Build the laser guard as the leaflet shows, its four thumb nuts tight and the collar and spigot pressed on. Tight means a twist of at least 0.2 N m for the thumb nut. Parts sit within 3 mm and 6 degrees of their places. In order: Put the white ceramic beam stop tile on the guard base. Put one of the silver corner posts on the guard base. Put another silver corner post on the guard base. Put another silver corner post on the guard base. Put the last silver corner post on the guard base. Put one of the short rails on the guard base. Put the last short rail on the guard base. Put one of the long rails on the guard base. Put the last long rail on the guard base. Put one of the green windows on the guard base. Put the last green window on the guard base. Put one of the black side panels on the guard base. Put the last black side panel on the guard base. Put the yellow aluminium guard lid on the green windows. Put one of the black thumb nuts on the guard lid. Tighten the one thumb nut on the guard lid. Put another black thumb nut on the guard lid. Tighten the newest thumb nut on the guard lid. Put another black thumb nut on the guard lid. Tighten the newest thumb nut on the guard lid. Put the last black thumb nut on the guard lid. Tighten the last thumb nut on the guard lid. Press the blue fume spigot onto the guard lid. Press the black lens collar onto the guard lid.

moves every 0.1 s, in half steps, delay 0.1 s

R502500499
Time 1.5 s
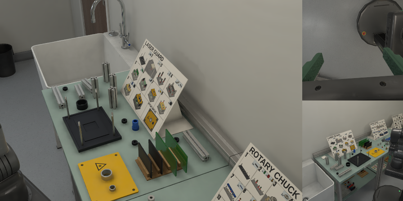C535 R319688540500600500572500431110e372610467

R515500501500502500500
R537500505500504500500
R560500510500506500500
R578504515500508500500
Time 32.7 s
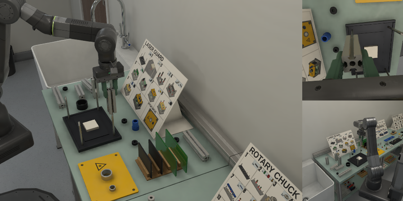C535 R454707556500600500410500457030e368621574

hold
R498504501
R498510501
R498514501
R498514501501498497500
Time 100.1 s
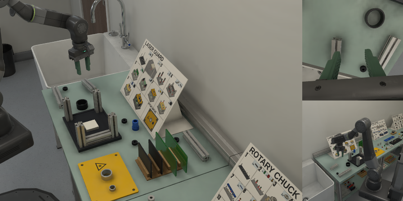C535 R414726636500600500430500428044e347616598

R492530568500524500500
R490548562502516499500
R493560549
R495560535
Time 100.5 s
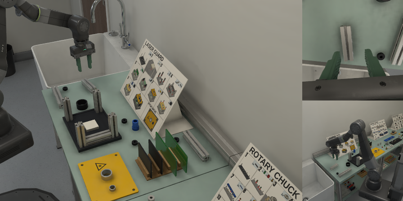C535 R413731650500600499419500441044e351620608

R497546524
R497530518
R499514509
hold
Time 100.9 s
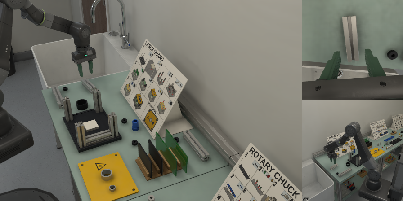C535 R412742657500600500418500443044e355625616

hold
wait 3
R499498498
R501498496
hold
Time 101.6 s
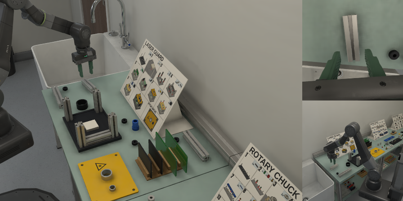C535 R412744658500600500418500443044e355625616

hold
hold
R497512499500500500503
R497528499
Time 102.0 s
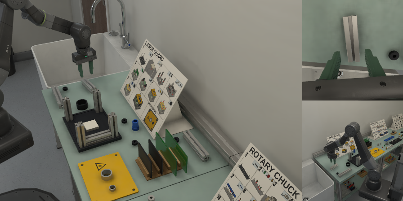C535 R413744658500600500418500443044e355625616

R499544498
R501552497
R501554497500500500495
R499548498
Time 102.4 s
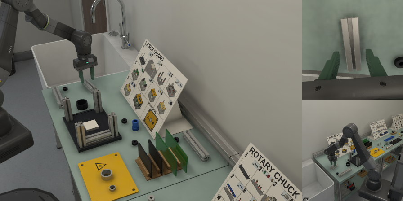C535 R413754658500600500418500443047e359628620

R497536499
R498524501500500500505
R498510501
R497502499
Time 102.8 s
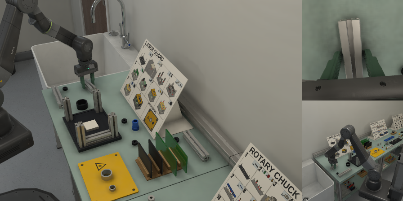C535 R413761658500600500418500443042e362632624

hold
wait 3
R499500498500500500460
R499500498500500500460
R499498498500500500460
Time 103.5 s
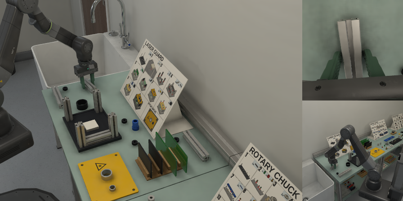C535 R413761658500600500418500443042e363632624

hold
R498498501502500499470
hold
R499498498500500500500
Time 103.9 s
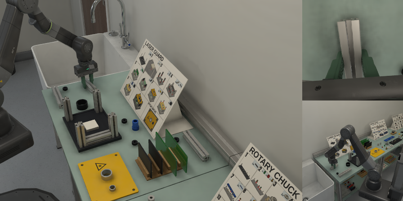C535 R413761658500600500418500443030e363632624

R499498498
hold
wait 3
R499476498
R499450498
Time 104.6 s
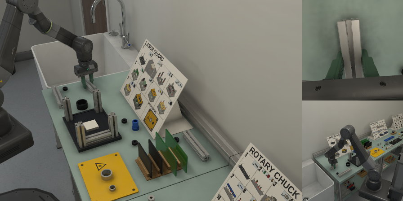C535 R413761658500600500418500443030e363632624

R497426499
R498410501
R500400500
R499398498
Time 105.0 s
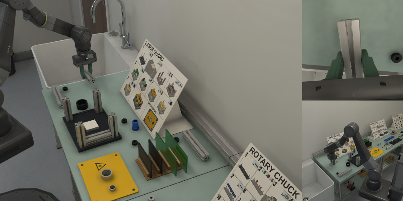C535 R413744658500600500418500443030e357626618

R501400497
R502406493
R500424481500492500500
R498444469500484500500
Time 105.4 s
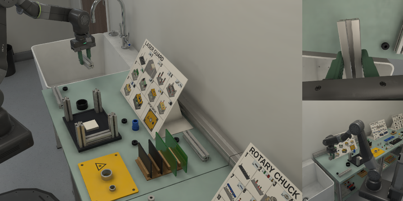C535 R413726657500600500418500443030e350620609

R497468459499476498500
R497486451499468498500
R497496446499466498500
R502498447499466498500
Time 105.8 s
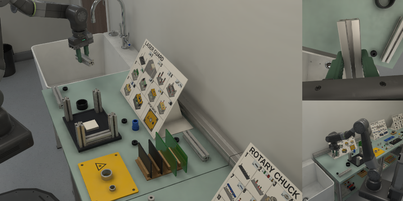C535 R413718648501600500432501427030e346617602

R504498446499466498500
R503498444497466499500
R502500441497466497500
R502500441499466496500
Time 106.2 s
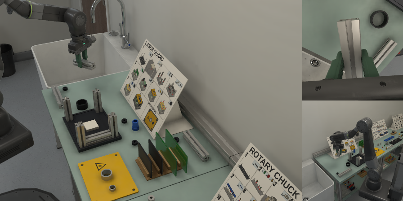C535 R414718636502600500452501412030e343615596

R500498441499466498500
R499498444499468498500
R499498446499468498500
R497500446499466498500
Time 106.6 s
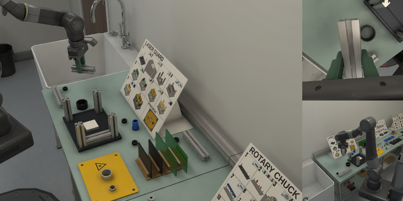C535 R414718624504600501476502403030e340613590

R500498448499466498500
R502496449499466498500
R502496449497466499500
R502498449497466499500
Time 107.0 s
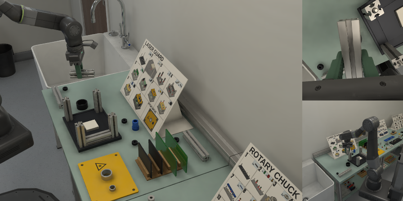C535 R415718614504600502499502400030e338612585

R502498447499466496500
R501496445499466496500
R499496444499466498500
R500502448499468498500
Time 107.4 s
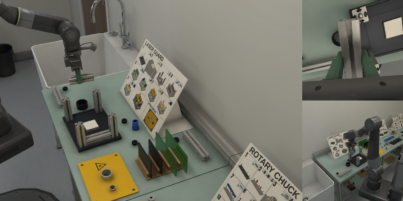C535 R416718600506600502528501404030e336611582

R498520461499476498500
R498536475497484499500
R496538489
R497532497500498500500
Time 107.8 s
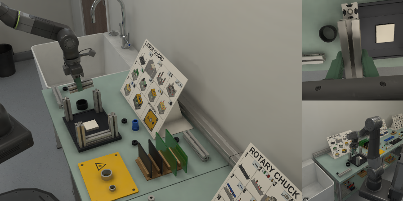C535 R416724593506600503543500410030e337611580

R496518499
hold
hold
hold
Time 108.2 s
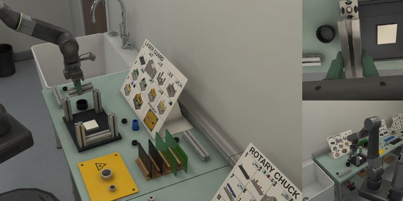C535 R415727593506600503543500410030e339612581

hold
hold
hold
R499498503
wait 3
R499504498
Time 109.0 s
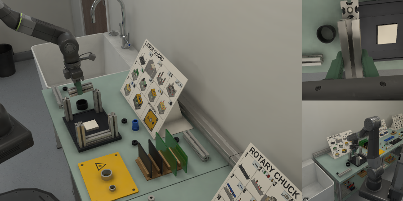C535 R415727593506600503543500410030e339612581

R499512498
R499514496
R499512496499500498500
R497506499
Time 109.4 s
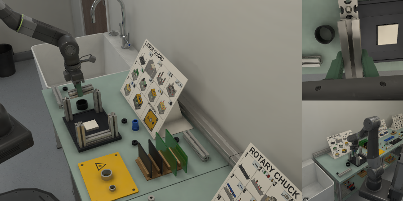C535 R415730592506600503543500410030e341612582

R496502499
R496498499
R495498497
hold
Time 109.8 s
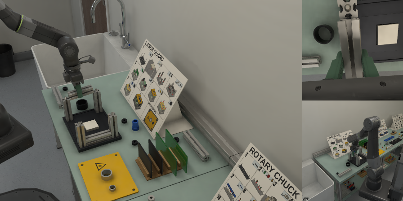C535 R415730592507600503543500410030e341612582

hold
hold
R498500501499500503500
hold
R498502501499500504500
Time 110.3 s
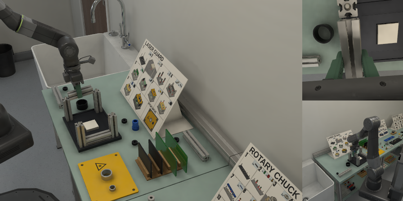C535 R415731592505600502543500410030e341612582

R498502501497500505500
R498502501497500505500
R498500501499500503500
R498500501499500503500
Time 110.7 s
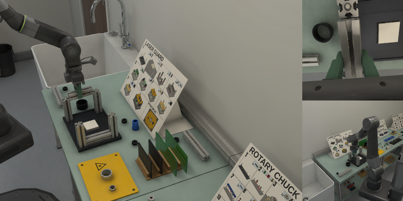C535 R415731592502600501543500410030e343613583

R498500501499500504500
R500504500499500503500
R500508500
hold
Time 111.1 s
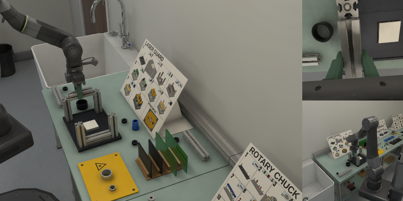C535 R415732592500600500543500410030e345613583

hold
hold
R498508501
R498520501
R498530501
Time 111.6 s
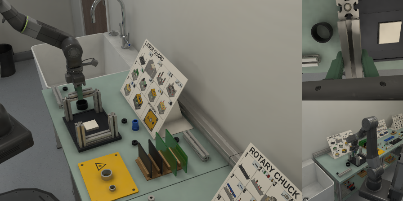C535 R415734592500600500543500410030e346613584

R498538501
R498542501
R497544499
R496544499
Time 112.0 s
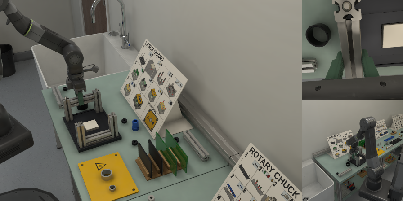C535 R415741592500600500543500410030e352615586

R496544501
R499540503
R500534500
R500524500
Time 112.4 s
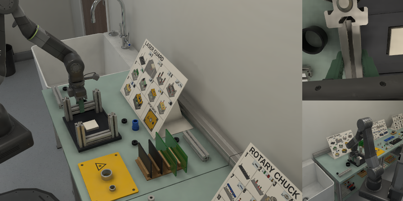C535 R415752593500600500543500410030e359619589

R498514501
R498506501
hold
hold
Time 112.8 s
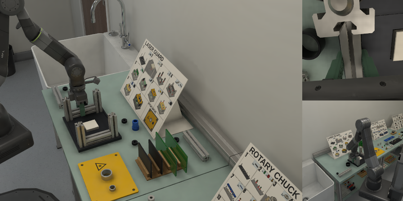C535 R415756593500600500543500410030e363620591

R497498499
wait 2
R497500499
R499500498
R499500498
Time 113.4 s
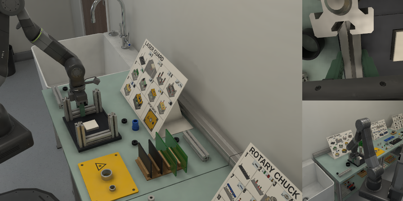C535 R415756592500600500543500410030e363620591

R500502500
R500502500
R500504500
R497504499
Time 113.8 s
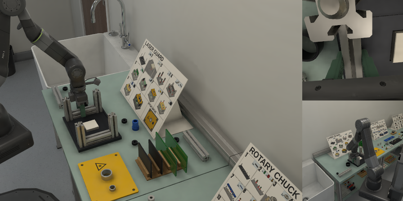C535 R415757592500600500543500410030e364621591

hold
hold
R498500501500500500515
R498500501500500500514
hold
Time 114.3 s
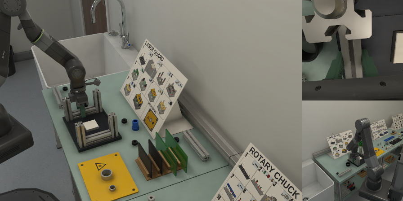C535 R415758592500600500543500410030e365621591

hold
hold
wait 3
R497480499
R497454499
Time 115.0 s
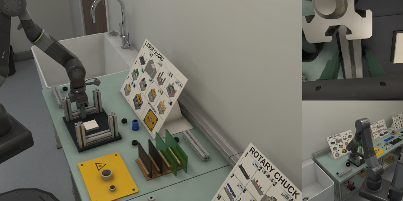C535 R415757592500600500543500410044e365621591

R500430500
R503416501
R502408499
R500406500
